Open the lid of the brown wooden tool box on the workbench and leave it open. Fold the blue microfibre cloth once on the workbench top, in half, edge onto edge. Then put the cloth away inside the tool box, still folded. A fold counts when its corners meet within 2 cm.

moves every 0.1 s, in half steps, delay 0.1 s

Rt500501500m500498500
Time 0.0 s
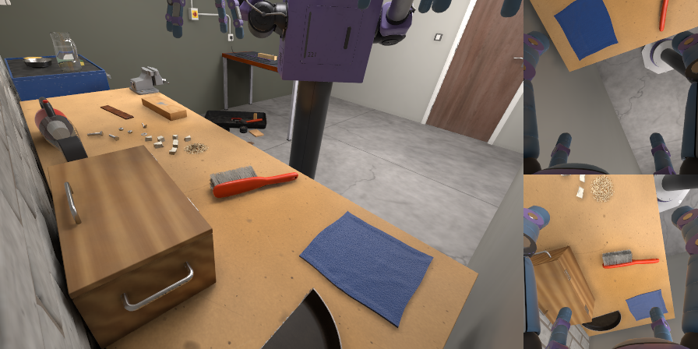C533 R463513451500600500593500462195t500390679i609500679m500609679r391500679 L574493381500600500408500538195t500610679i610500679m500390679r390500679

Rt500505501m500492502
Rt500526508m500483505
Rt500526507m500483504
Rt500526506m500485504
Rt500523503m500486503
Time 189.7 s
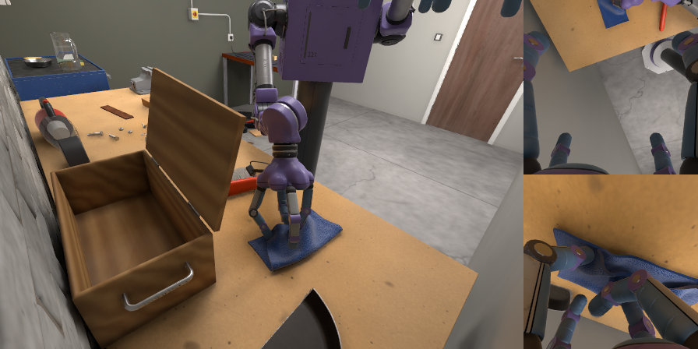C533 R522612364507590457599498512036t500455679i477500638m499511679r432500679 L574493381500600500408500538195t500610679i610500679m500390679r390500679

hold
hold
R500502500499500502500
R500502500500500504500
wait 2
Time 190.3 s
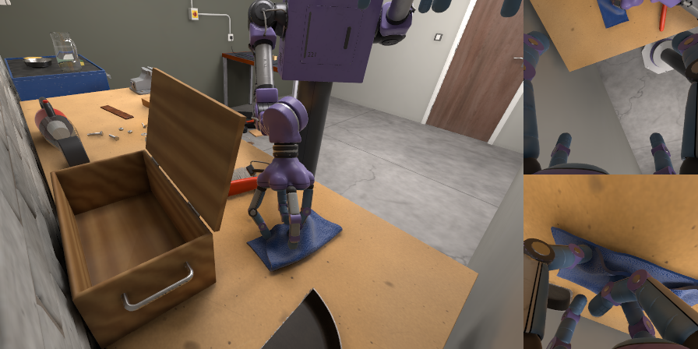C533 R522612364506590457599500512038t500453679i477500638m499511679r432500679 L574493381500600500408500538195t500610679i610500679m500390679r390500679

hold
Rt500513500
Rt500509503
Rt500510503
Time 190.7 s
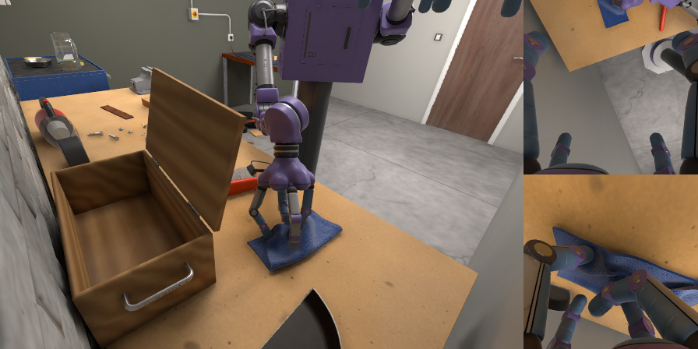C533 R522612364505590457599500512032t500459679i477500638m499510679r432500679 L574493381500600500408500538195t500610679i610500679m500390679r390500679

Rt500511502
Rt500511501
R500502500t500512500
Rt500515497
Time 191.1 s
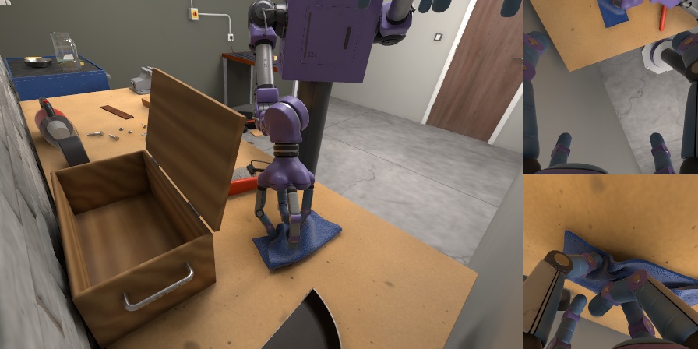C533 R522612364505590457599500512019t500471682i477500638m499510679r432500679 L574493381500600500408500538195t500610679i610500679m500390679r390500679

Rt500517495
Rt500519493
Rt500517493
hold
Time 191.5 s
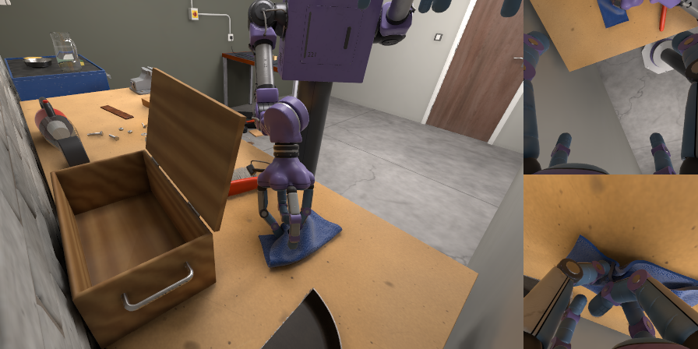C533 R522612364505590457599500512006t500486680i477500638m499512680r432500679 L574493381500600500408500538195t500610679i610500679m500390679r390500679

hold
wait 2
Rt500491500
hold
Rt500491500
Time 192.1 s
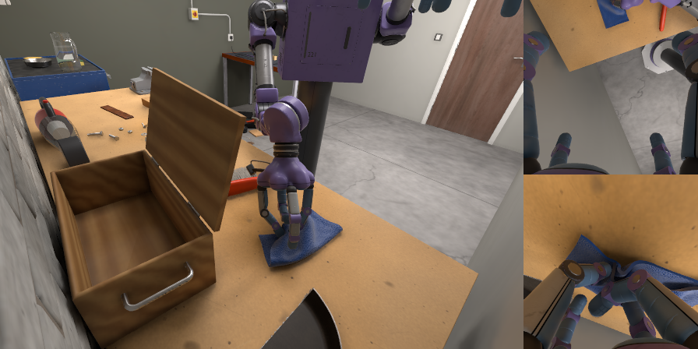C533 R522612364505590457599500512009t500485679i477500638m499513680r432500679 L574493381500600500408500538195t500610679i610500679m500390679r390500679

Rt500491499
Rt500490499
Rt500490498
Rt500488499
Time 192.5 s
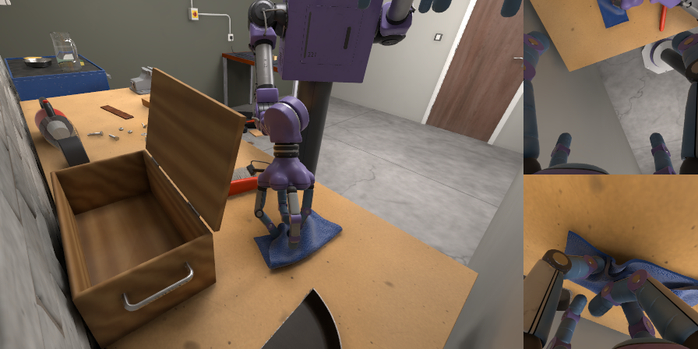C533 R522612364505590457599500512018t500473678i477500638m499511679r432500679 L574493381500600500408500538195t500610679i610500679m500390679r390500679

Rt500486501
Rt500485502
hold
hold
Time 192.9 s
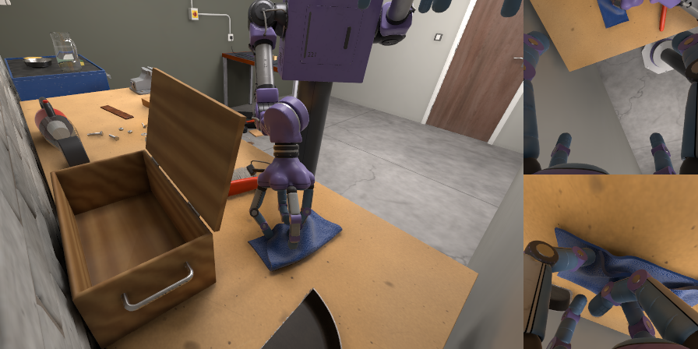C533 R522612364505590457599500512034t500456679i477500638m499511679r432500679 L574493381500600500408500538195t500610679i610500679m500390679r390500679

Rt500498500
hold
R498500499
R495496497
R491492496
R492492494
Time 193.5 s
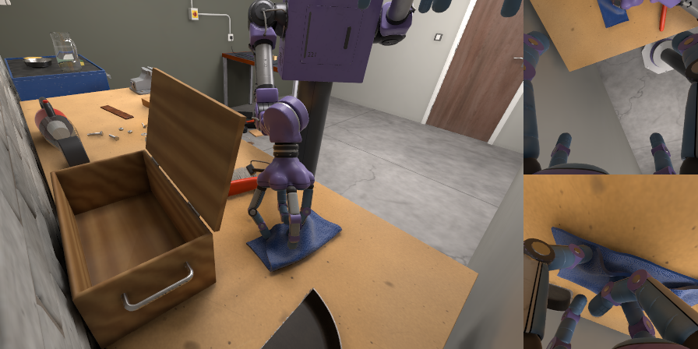C533 R522612363505590457599500512038t500453679i477500638m500511679r432500679 L574493381500600500408500538195t500610679i610500679m500390679r390500679

R495492496
hold
hold
hold
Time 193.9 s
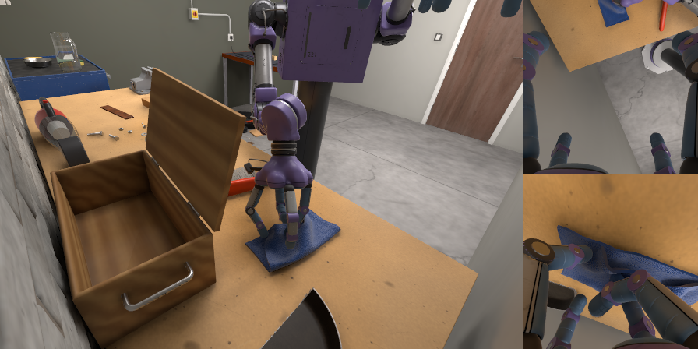C533 R521610363505590457599500512037t500453679i477500638m500510679r432500679 L574493381500600500408500538195t500610679i610500679m500390679r390500679

Rt500508504m500495497
Rt500509503
Rt500510503m500496497
Rt500511502
Rt500511501
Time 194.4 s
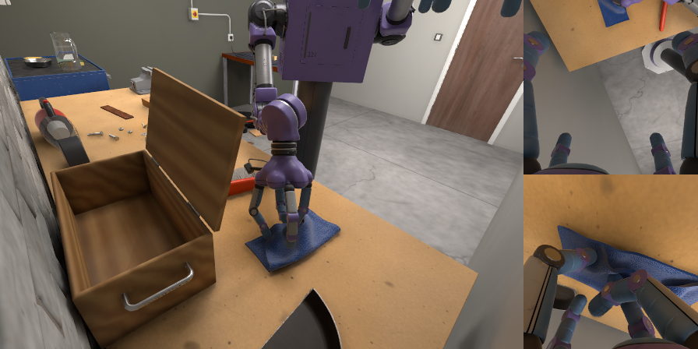C533 R521610363505590457599500512025t500462682i477500638m500506676r432500679 L574493381500600500408500538195t500610679i610500679m500390679r390500679

Rt500513499
Rt500517496
Rt500518495
Rt500518493
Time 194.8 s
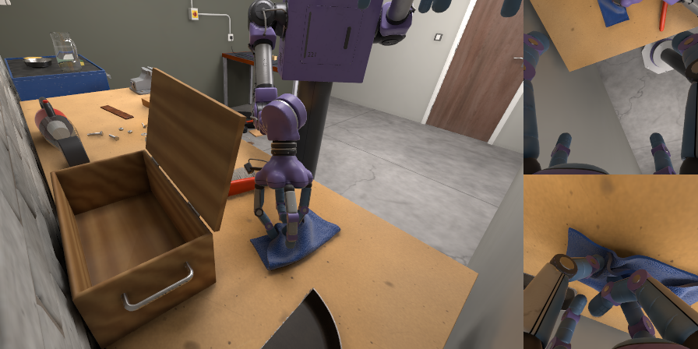C533 R521610363505590457599500512008t500477682i477500638m500505676r432500679 L574493381500600500408500538195t500610679i610500679m500390679r390500679

Rt500515494
Rt500512494
hold
hold
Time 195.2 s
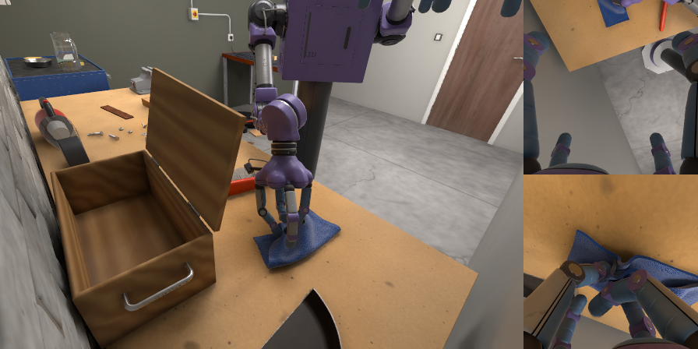C533 R521610363505590457599500512002t500487680i477500638m500509677r432500679 L574493381500600500408500538195t500610679i610500679m500390679r390500679

R499492493498496499500
R499484484498492499500
R500478478498488499500
R501478476498488499500
R501476476498488499500
